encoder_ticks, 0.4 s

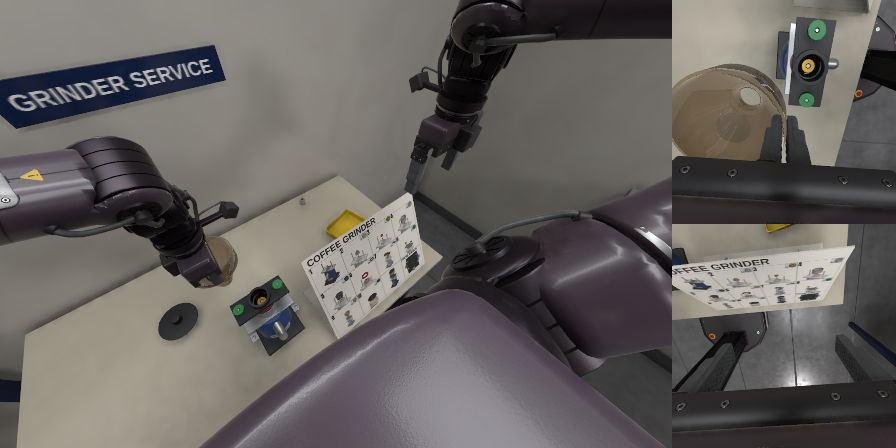R joints 28 141 -16 126 -76 47 112, 284 -426 464, 0 0 -100, 0 -100 0, 110. L joints 122 12 -117 103 -64 27 -91, 439 17 315, -1 0 -100, -100 0 1, 4. Torso joints 805. Base. Camera 115 -49 751, 50 -39 -77, -62 -79 0
2366,3653,1867,3483,1183,2582,3322,110,3440,2189,713,3221,1322,2352,1013,4,805,0,0,2048

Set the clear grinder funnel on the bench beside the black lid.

2368,3653,1865,3484,1183,2582,3321,110,3365,2178,592,3052,1384,2344,860,0,805,0,0,2048
